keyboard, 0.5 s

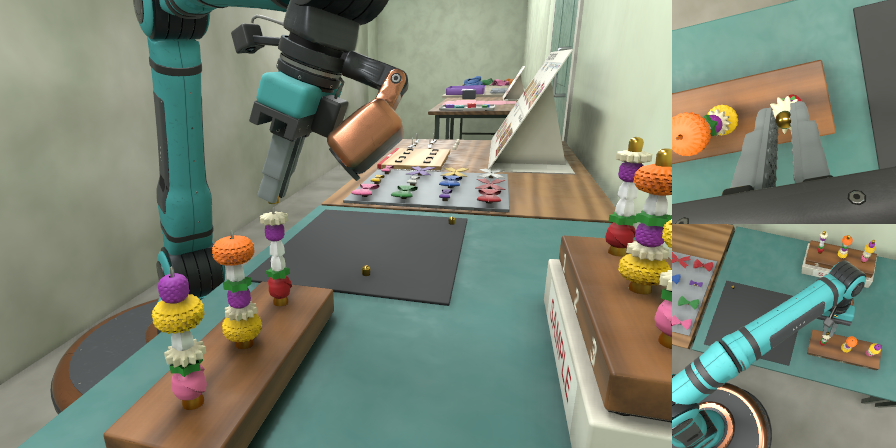R -72 123 495, -36 93 11, 30 0 95, 12. Camera 301, -1 32 95, 100 4 0

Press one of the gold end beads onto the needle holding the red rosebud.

> f12 x5
